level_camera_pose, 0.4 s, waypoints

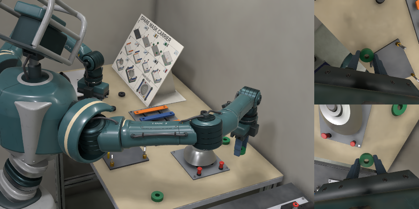R 348 911 1286, 2 100 1, 56 -2 83, 39. L -186 918 1502, -1 100 1, 92 1 -39, 38. Base. Camera 1002, 3 50 86, 100 -6 0
R587728572502600501556498583039 L453729626499600501592501461038 B500500500

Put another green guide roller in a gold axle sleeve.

R559722573500600501556499583001 L457728616499600501592501461000
